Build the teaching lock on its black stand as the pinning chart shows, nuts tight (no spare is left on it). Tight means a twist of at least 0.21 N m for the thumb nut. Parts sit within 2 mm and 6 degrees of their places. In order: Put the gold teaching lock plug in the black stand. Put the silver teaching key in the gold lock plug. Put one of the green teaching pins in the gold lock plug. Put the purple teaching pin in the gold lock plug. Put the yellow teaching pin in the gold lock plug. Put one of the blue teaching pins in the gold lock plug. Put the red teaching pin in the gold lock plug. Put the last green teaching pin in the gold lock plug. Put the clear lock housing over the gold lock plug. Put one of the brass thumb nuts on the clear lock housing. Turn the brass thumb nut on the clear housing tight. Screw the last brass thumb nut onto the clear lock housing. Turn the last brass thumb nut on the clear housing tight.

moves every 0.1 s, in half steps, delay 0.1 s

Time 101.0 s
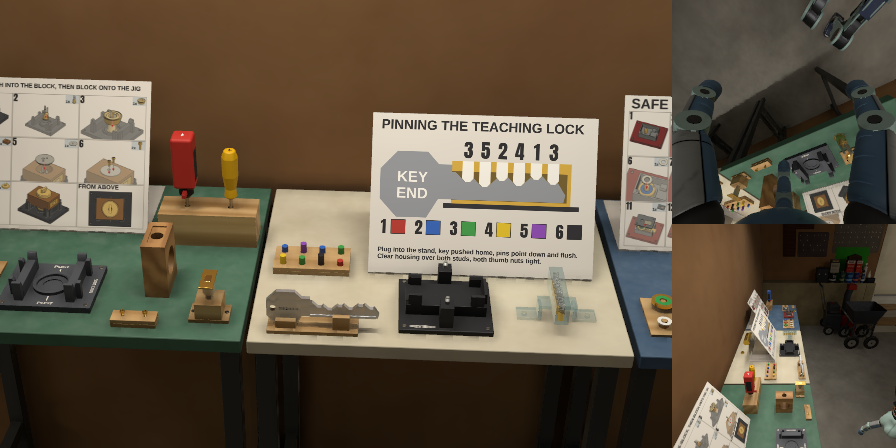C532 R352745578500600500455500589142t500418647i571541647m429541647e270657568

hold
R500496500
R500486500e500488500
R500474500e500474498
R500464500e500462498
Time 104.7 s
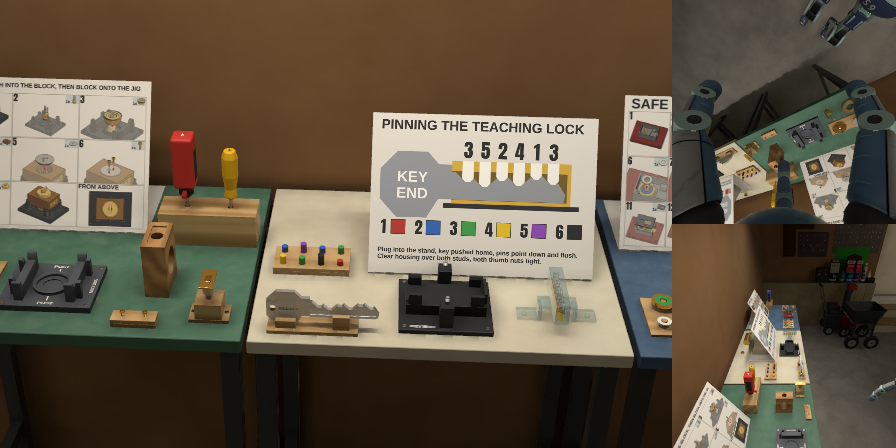C532 R357703577500600500453500588142t500418647i571541647m429541647e275614564

B509487507
B510485508
B510484508
B511483509
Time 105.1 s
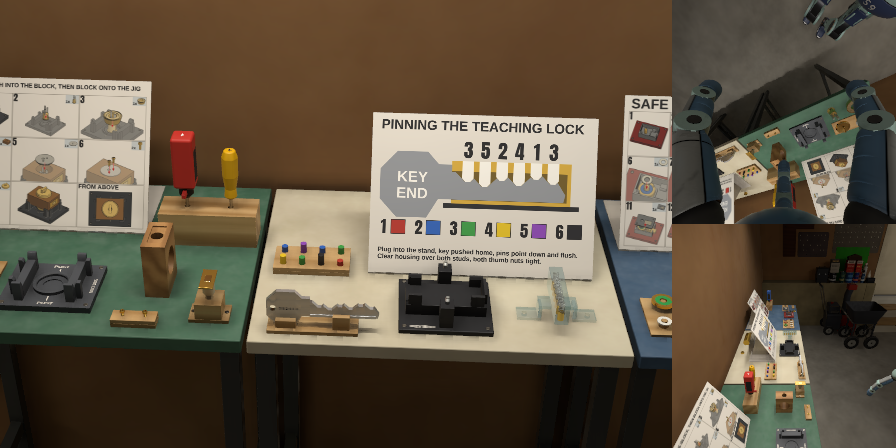C532 R363703576500600500451500587142t500418647i571541647m429541647e281614561

B512482510
B513480511
B514479511
B515478512
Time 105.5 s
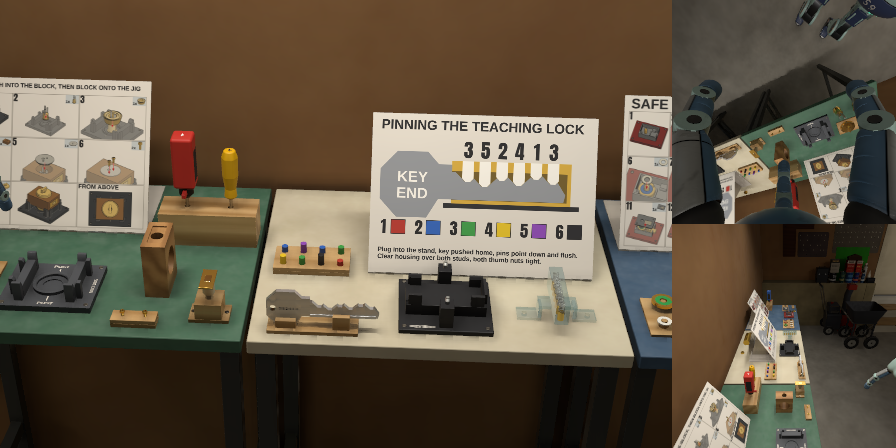C532 R371703575500600500449500586142t500418647i571541647m429541647e289614557

B516477513
B516476513
B516475513
B517474514
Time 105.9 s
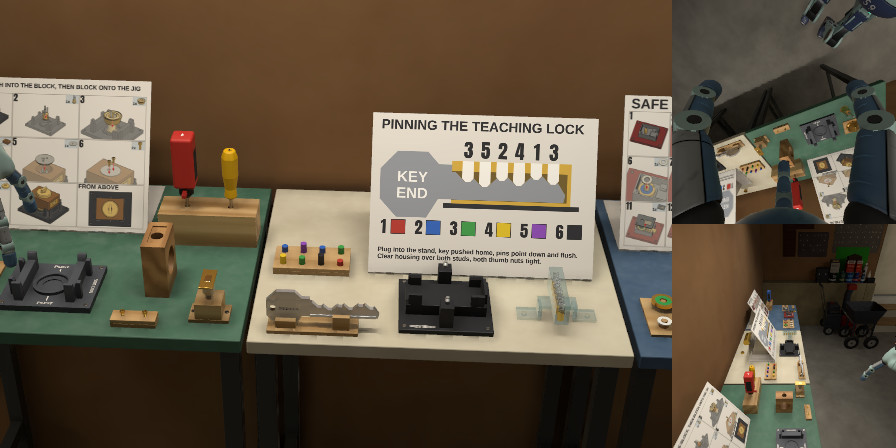C532 R381703573500600500445500584142t500418647i571541647m429541647e300614553

B518473515
B519472516
B520471516
B521470516
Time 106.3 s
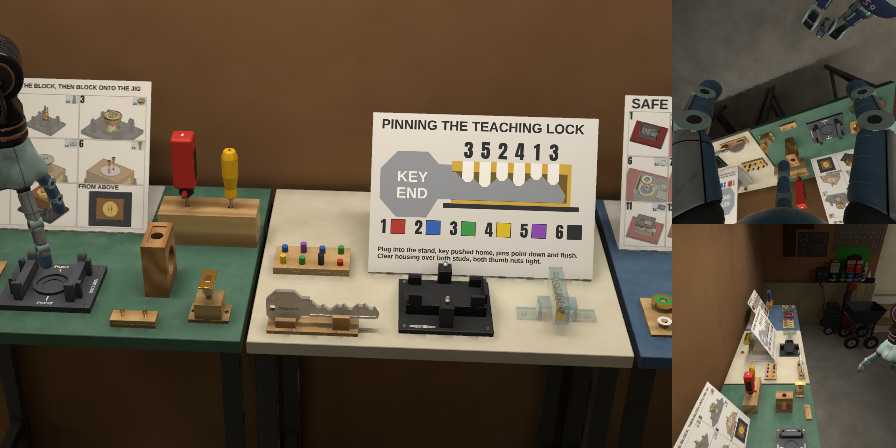C532 R393703572500600500442500581142t500418647i571541647m429541647e312614548

B521469517
B521468518
B522467518
B523466518
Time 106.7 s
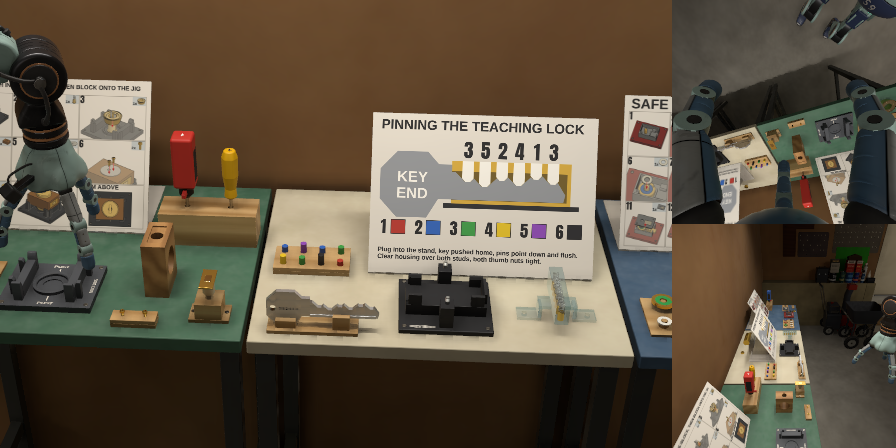C532 R407703571500600500437500578142t500418647i571541647m429541647e327614543

B523466518
B523466519
B524465520
B525463520
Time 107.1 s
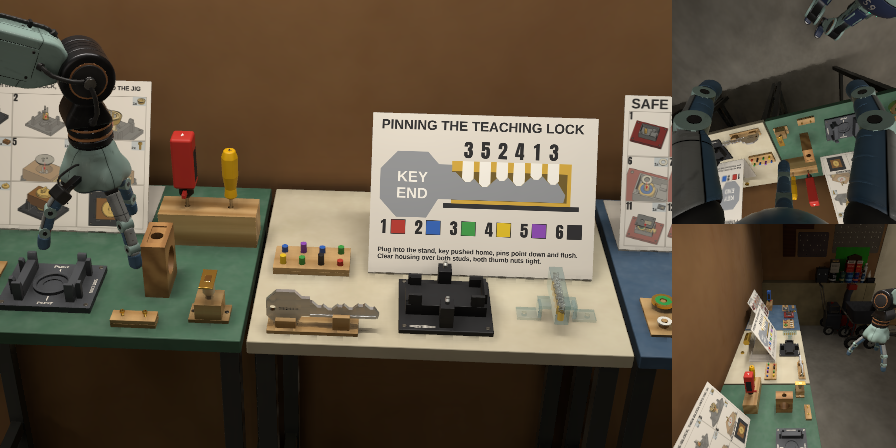C532 R422703571500600500433500574142t500418647i571541647m429541647e344614539

B525463520
B525463520
B525463521
B526462521
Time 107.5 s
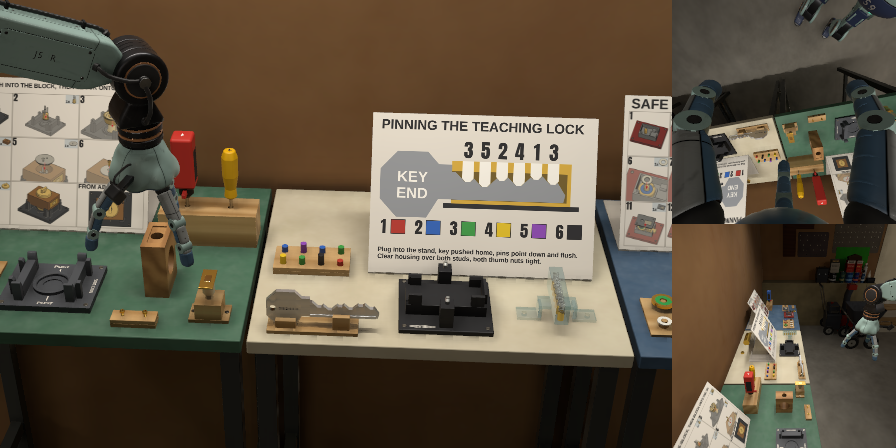C532 R439703572500600500429500570142t500418647i571541647m429541647e362614535

B526461521
B527460522
B527460522
B528460522
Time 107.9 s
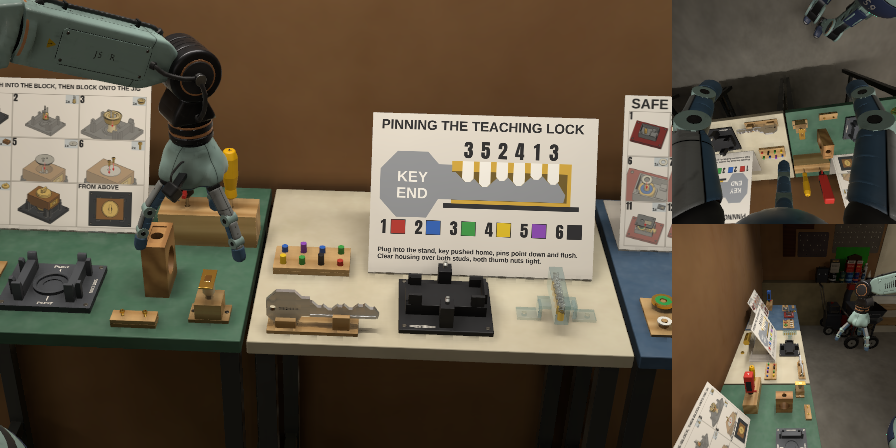C532 R456703574500600500424500565142t500418647i571541647m429541647e382614532

B528460522
B527459522
B527460522
B528459522
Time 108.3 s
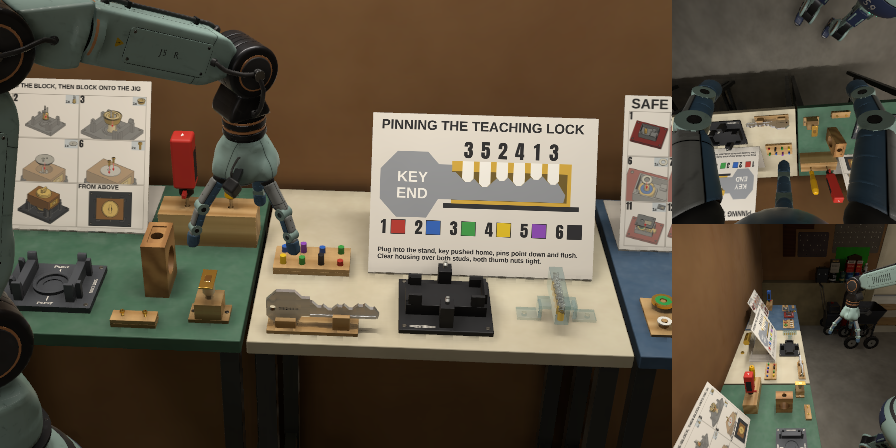C532 R473703578500600500420500560142t500418647i571541647m429541647e402614531

B528459523
B528459523
B528459523
B528458522
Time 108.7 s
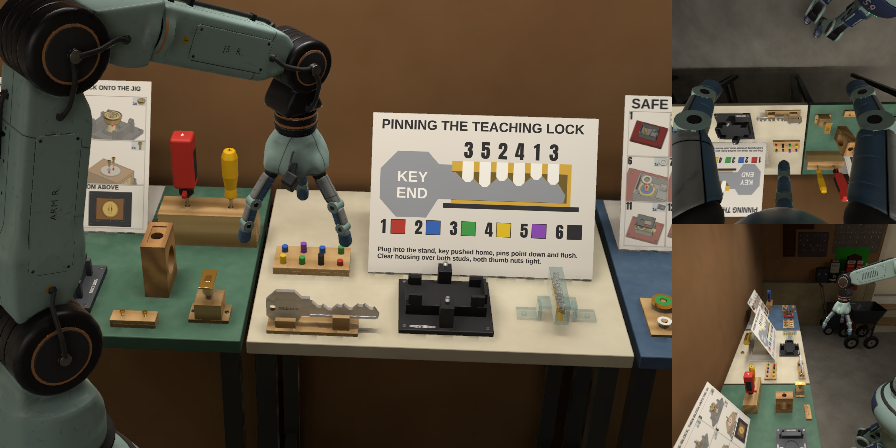C532 R490703582500600500416500554142t500418647i571541647m429541647e423614531

B528459522
B528460522
B527460523
B527460522
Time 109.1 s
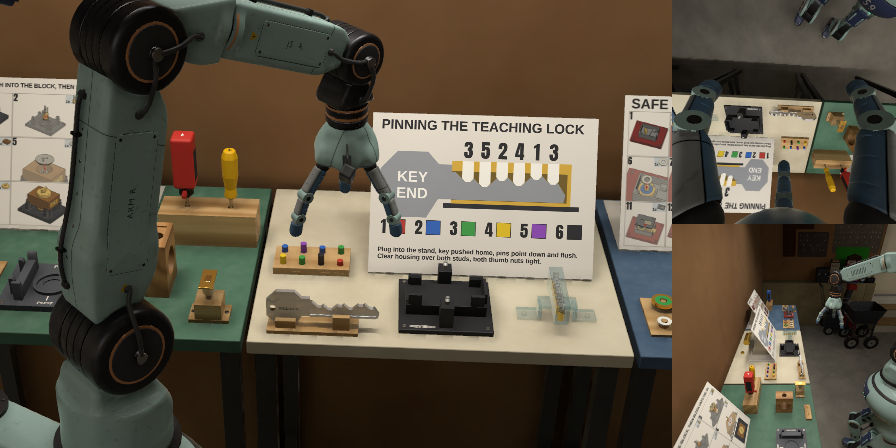C532 R508703588500600500413500549142t500418647i571541647m429541647e444614532

B527459522
B527459522
B527460522
B527461521
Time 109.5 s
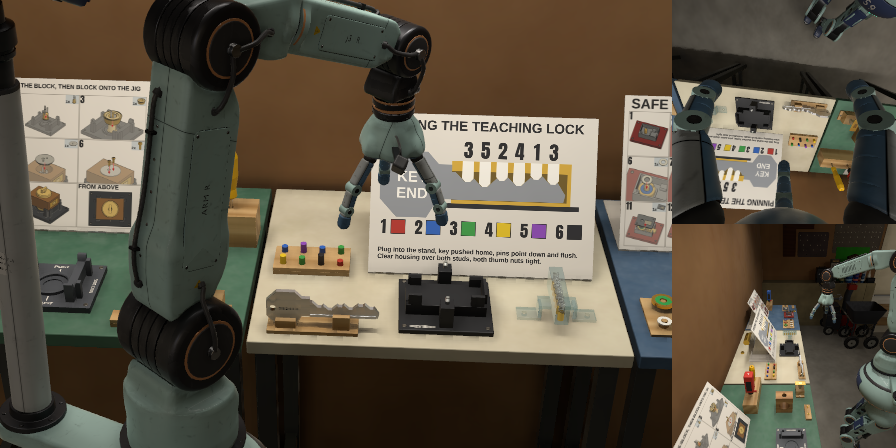C532 R524703595500600500410500543142t500418647i571541647m429541647e464614534

B526462521
B526462521
B526462521
B526462521
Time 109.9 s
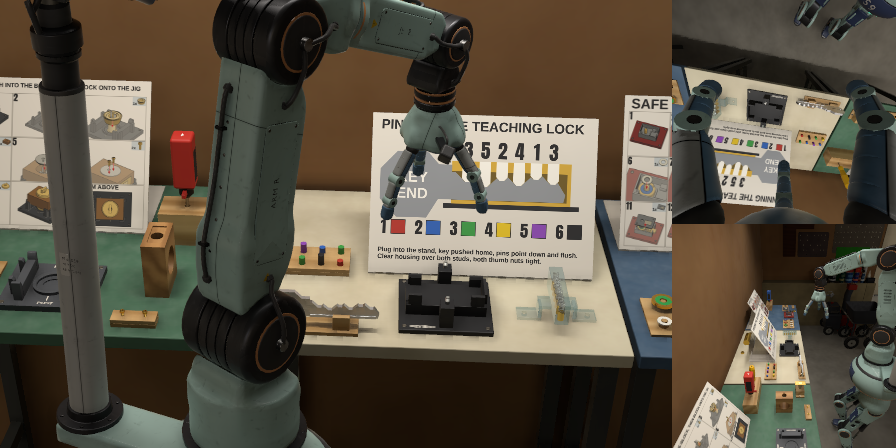C532 R539703602500600500407500537142t500418647i571541647m429541647e483614538

B525463521
B525464520
B524465519
B523465519
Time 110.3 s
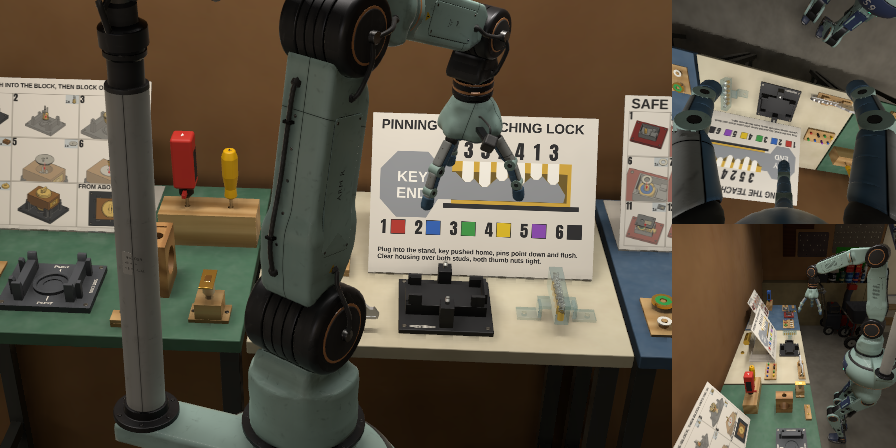C532 R553703611500600500405500531142t500418647i571541647m429541647e502614543

B523465519
B523467518
B522467518
B521469517
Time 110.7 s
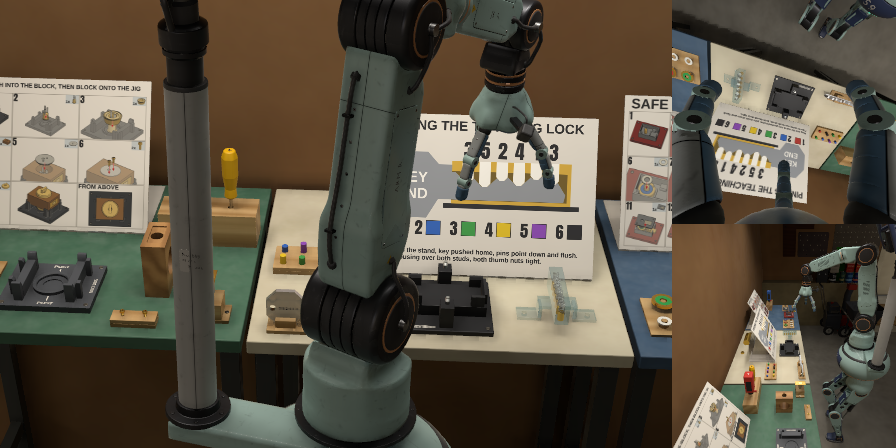C532 R566703619500600500403500526142t500418647i571541647m429541647e518614549

B520470516
B520470516
B520471516
B519472515
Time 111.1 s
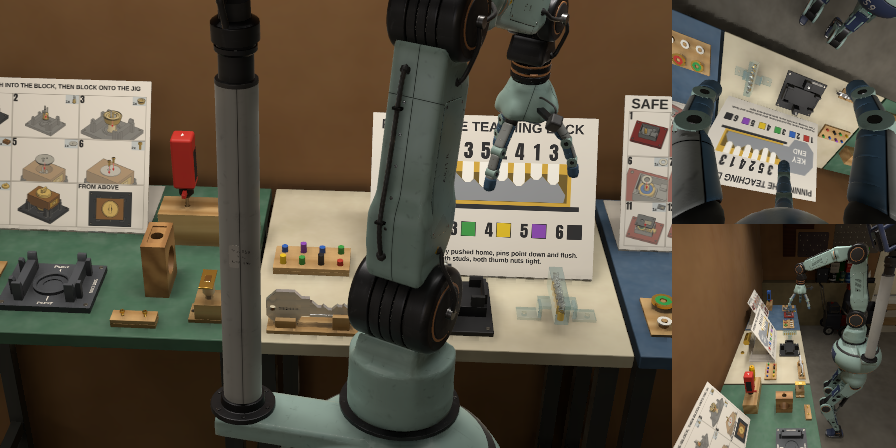C532 R576703627500600500402500521142t500418647i571541647m429541647e533614555

B518473515
B517474515
B516475514
B516476513
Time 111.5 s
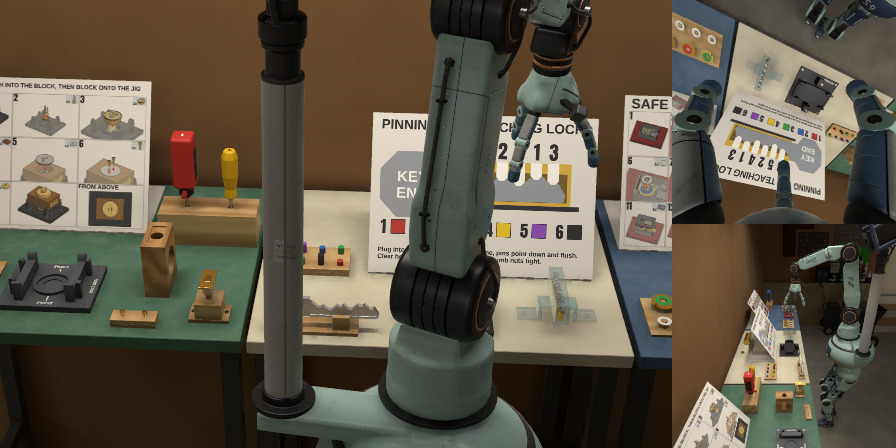C532 R586703634500600500401500516142t500418647i571541647m429541647e545614560

B515477512
B515478511
B514479511
B513481511
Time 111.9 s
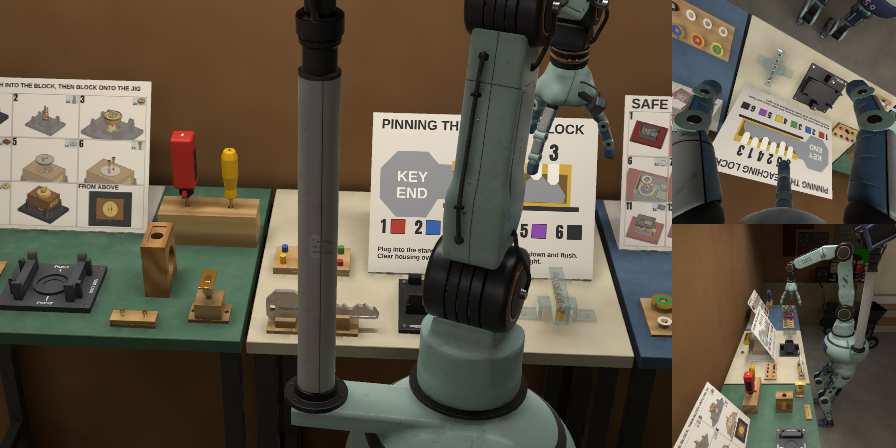C532 R593703641500600500401500513142t500418647i571541647m429541647e556614565

B512482510
B511483509
B510485508
B509486508
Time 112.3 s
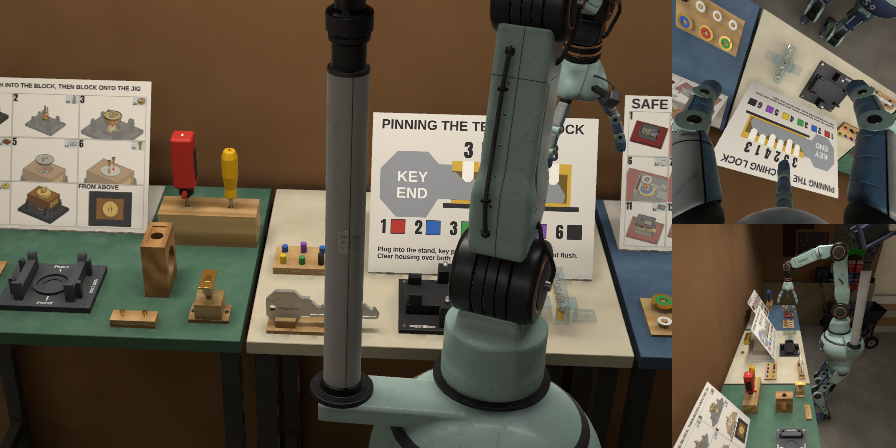C532 R599703646500600500400500510142t500418647i571541647m429541647e564614570

B509487507
B508488507
B507489506
B506491505
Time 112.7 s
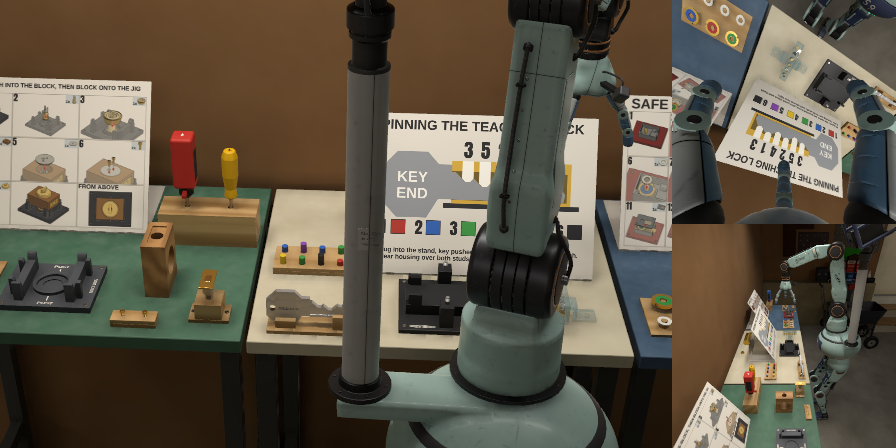C532 R603703650500600500400500508142t500418647i571541647m429541647e570614573

B505493504
B504494503
B503495503
B503496502
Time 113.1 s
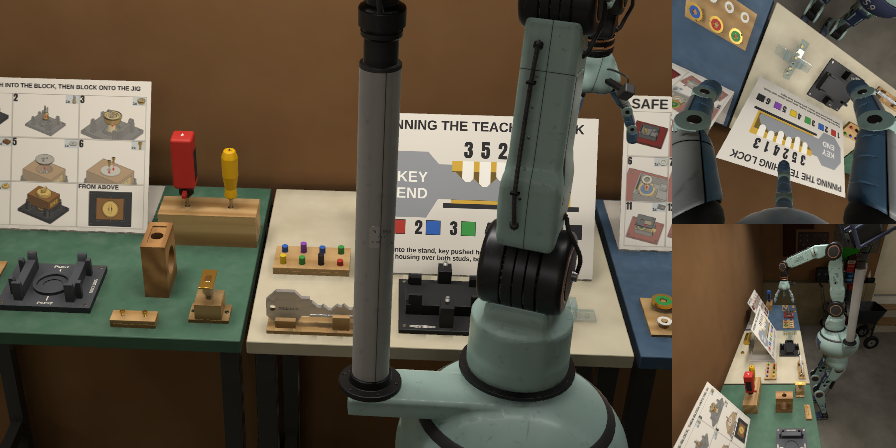C532 R605703652500600500400500506142t500418647i571541647m429541647e573614575

B502497501
hold
hold
hold
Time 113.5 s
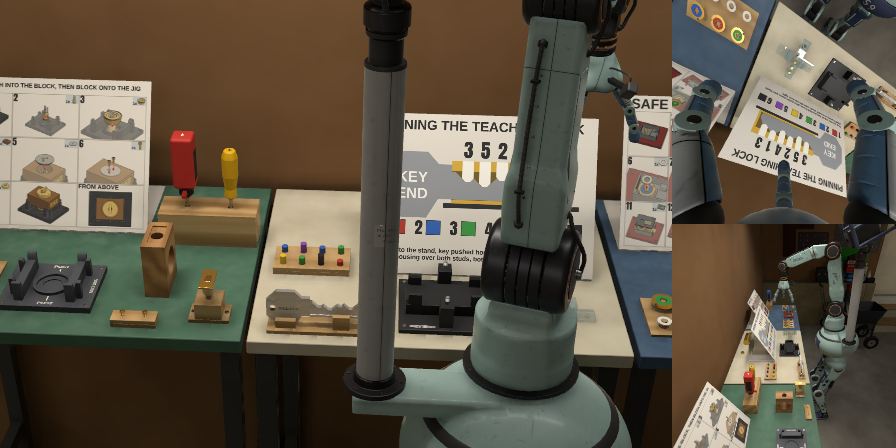C532 R605703653500600500400500506142t500418647i571541647m429541647e574614576

R500500508500504500500t500509500i492495500m508495500
R501500516500510500500t500512500i490494500m510494500
R499500524500516500500t500511500i490495500m510495500
R498500532500522500500t500508499i491495499m509495499
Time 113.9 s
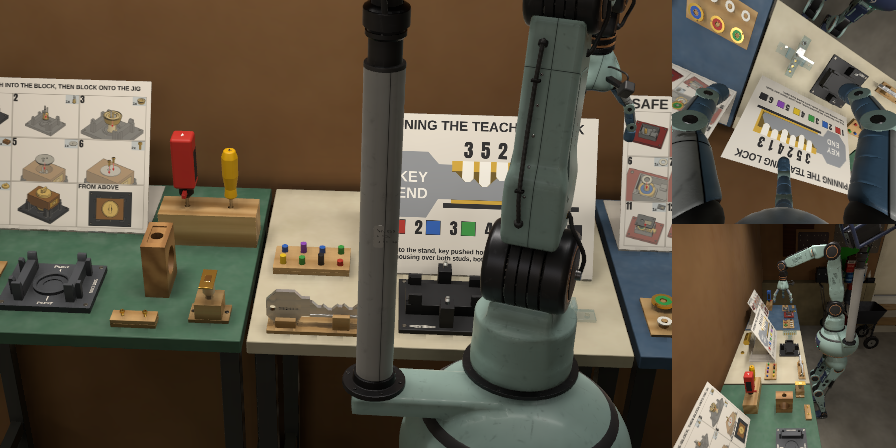C532 R605703655500600500401500511128t500428647i562536647m438536647e575615577

R498500540502528500500t500506500i491495500m509495500
R497500546502532500500t500505500i491494500m509494500
R495502550502532500500t500506500i491495500m509495500
R495502552502532500500t500507500i496498500m504498500
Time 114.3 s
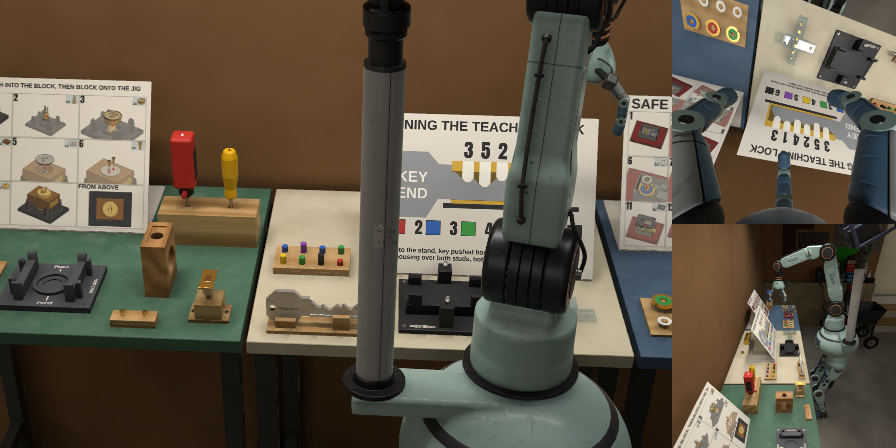C532 R605703664500600501405500532107t500435647i552530647m448530647e577616584

R493500554502534502500t500508500i496498500m504498500
R493500554504534502500t500501500i499499500m501499500
R493502552504532500500t500506500i486492499m514492499
R493502552504532500500t500501500i499499500m501499500
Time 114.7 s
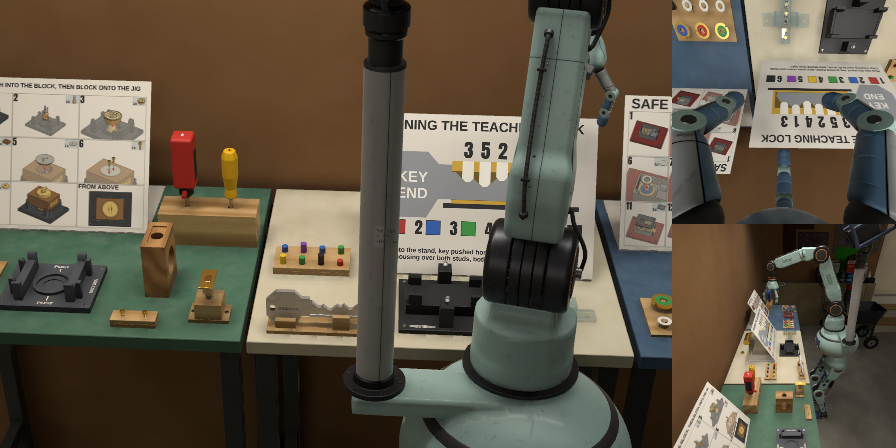C532 R603703676500600502417499555096t500442647i548528647m452528647e579619593

R491502555504534502500t500502500i499499500m501500500
R491502555504534502500t500501500i505503500m495503500
R491502555504534502500t500502500i503502500m497502500
R489502555504532502500
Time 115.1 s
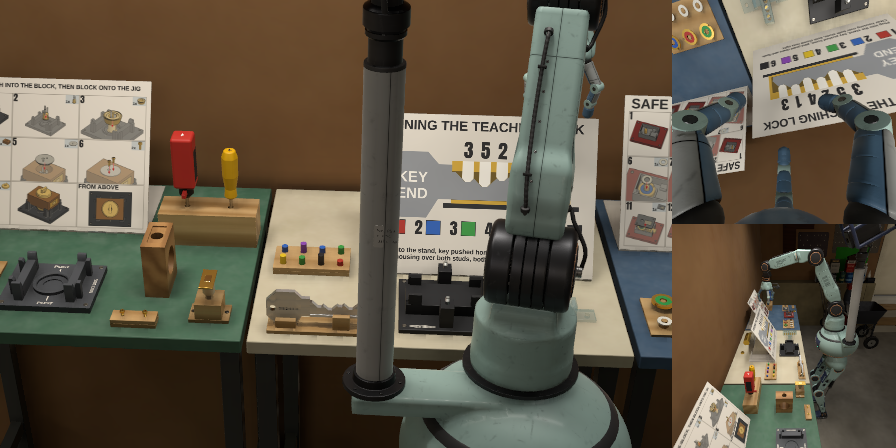C532 R602704688500600504433497574091t500445647i545526647m455526647e580624602

R489504553504532502500
R489506553506534502500
R487506551508532502500
R487506551508532504500
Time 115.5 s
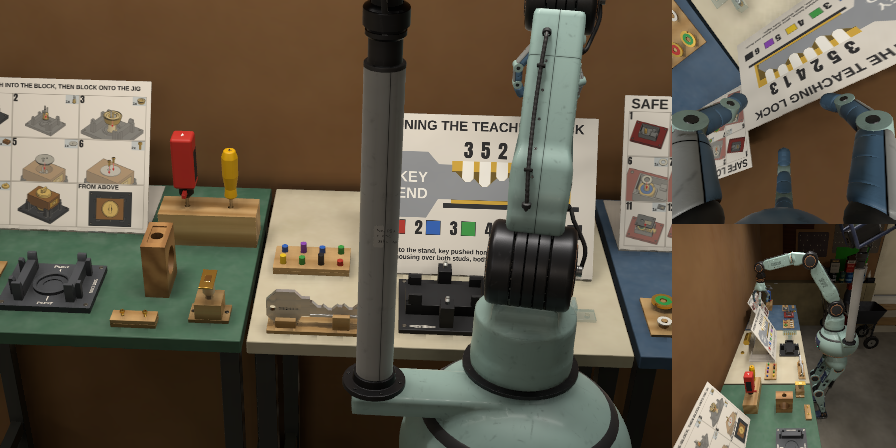C532 R599705700500600507454494589092t500446647i546527647m454527647e580629610

R487510551506532504500
R485514553506532504500
R481518559508534504500
R480524565506532504500
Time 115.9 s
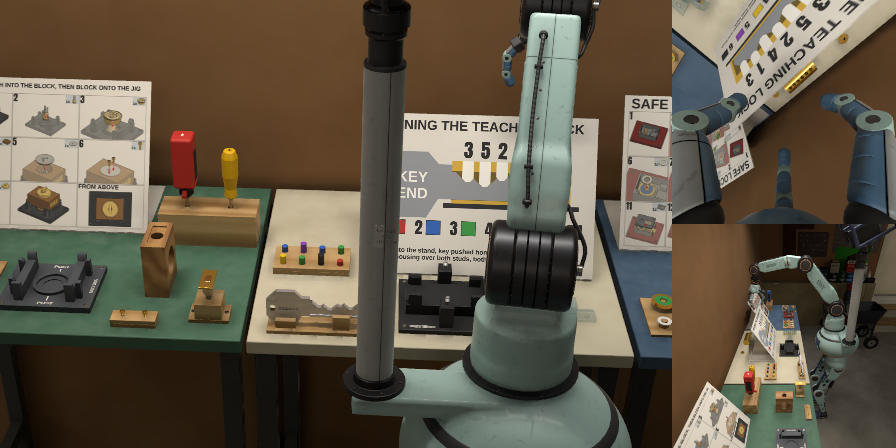C532 R596707711500599512477489597092t500446647i546527647m454527647e580634618

R480538567502528504500
R482554565500522502500
R485566557498516502500
R488576545498512502500
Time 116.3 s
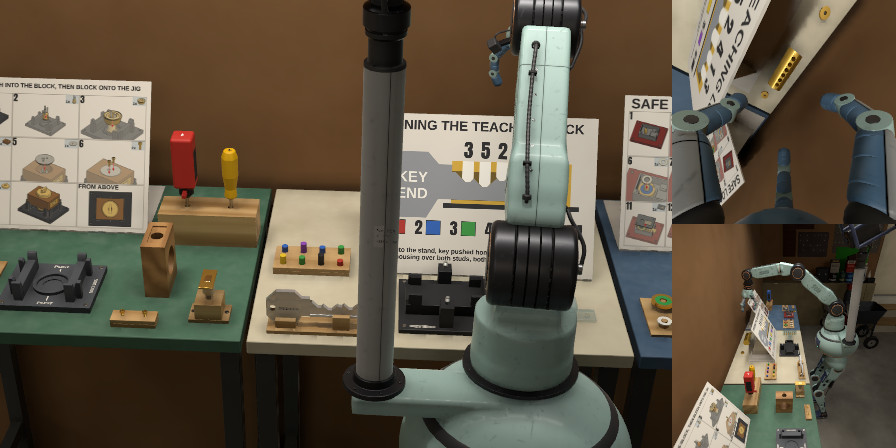C532 R592716726501599512497488599092t500446647i546527647m454527647e579646630

R494582530496506500500
R497586520496502500500
R499586516494500500500
R501586512494500500500
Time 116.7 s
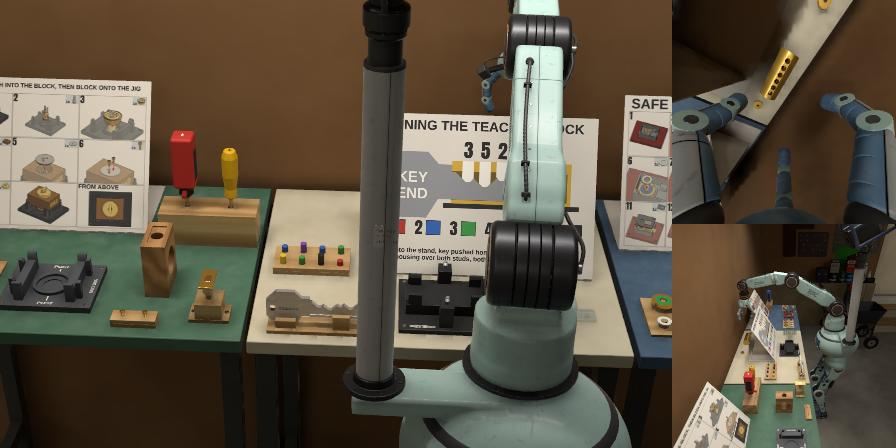C532 R590734732500600508501492600092t500446647i546527647m454527647e579660640

R501590510494500500500
R500588508494500500500
R500578506494500500500
R498564504496500500500
